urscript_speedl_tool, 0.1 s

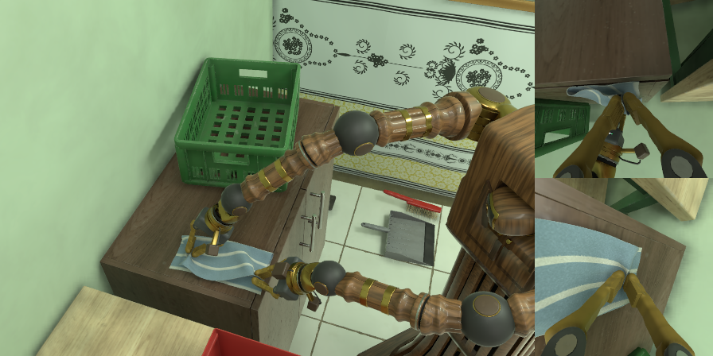R -196 1019 739, -56 83 -4, -79 -52 32, 2. L -32 1014 649, -69 61 39, -34 20 -92, 1. Camera 1048, -1 72 69, 100 1 0

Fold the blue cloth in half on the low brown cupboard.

speedl(in_tool([0.000, 0.000, 0.000, 0.00, 0.00, 0.00]), a=5) # right
rq_move(255) # right
speedl(in_tool([0.000, 0.000, 0.000, 0.00, 0.00, 0.00]), a=5) # left
rq_move(255) # left
